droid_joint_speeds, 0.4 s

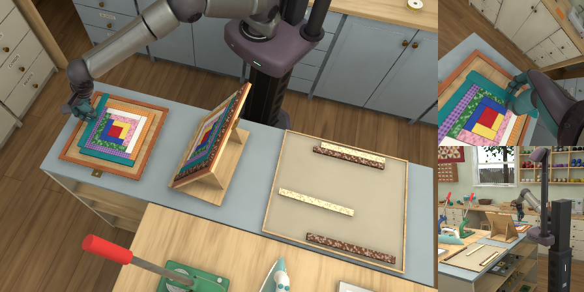R joints 4 61 -23 56 7 51 44, 695 -190 958, -15 26 -96, 46 -84 -29, 17, tips 15 31 124, 24 62 125, 6 63 125, -10 42 56, -22 42 51. Torso joints 745. Base. Camera 819 525 1894, -33 -31 -89, -70 72 1

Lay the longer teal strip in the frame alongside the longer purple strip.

[0.13, 0.20, 0.02, -0.29, 0.02, 0.08, -0.02, 0.98, 0.000, 0.000, 0.000, 0.000, 0.000, 0.000, 0.000, 0.000, 0.000, 0.000, 0.000, 0.000, 0.000, 0.000, 0.000, 0.000, 0.000, 0.000, 0.000]
